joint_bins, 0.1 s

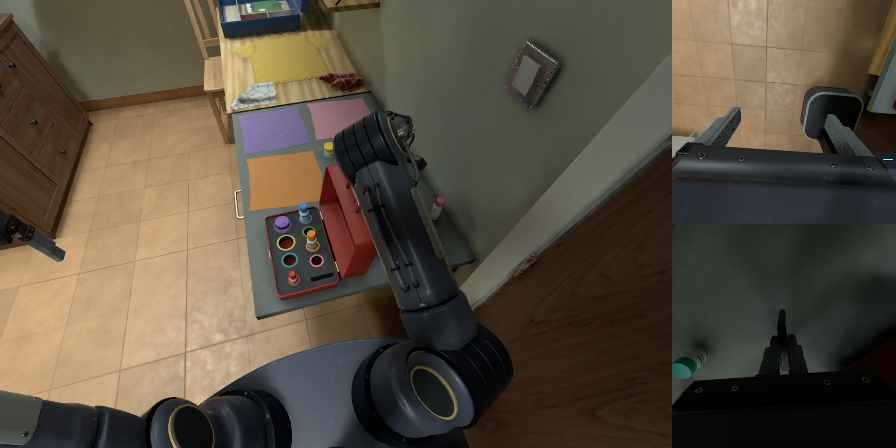R joints -17 67 -61 70 41 61 95, 584 -315 859, 0 0 -100, -77 64 0, 9. L joints 21 14 -6 82 -17 75 -23, 419 460 1073, 0 0 -100, 0 -100 0, 110. Torso joints 530. Base. Head -15 55. Camera 43 -18 1532, 55 -15 -82, -26 -97 0

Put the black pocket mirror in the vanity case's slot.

124 122 125 127 124 135 130 1 128 128 128 128 128 128 128 255 128 128 128 128 128 128
